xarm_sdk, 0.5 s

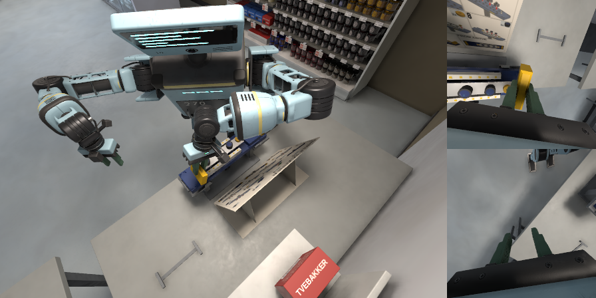R 410 -340 243, 0 0 -100, 0 100 0, 41. L 467 0 274, 19 -24 -95, 54 -78 31, 19. Base. Camera 798 129 887, -56 -6 -83, -1 100 -7
right.set_servo_cartesian([410.5, -340.0, 242.9, -180.0, -0.1, 179.7])
right.set_gripper_position(320)
left.set_servo_cartesian([466.9, -0.4, 273.6, 161.9, -1.3, 34.8])
left.set_gripper_position(145)
base.move(0.0, 0.0, 0.0)

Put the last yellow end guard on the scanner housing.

right.set_servo_cartesian([410.6, -339.9, 243.0, -180.0, 0.0, 179.7])
left.set_servo_cartesian([446.8, -65.1, 210.5, 179.5, -0.6, 39.8])
left.set_gripper_position(0)
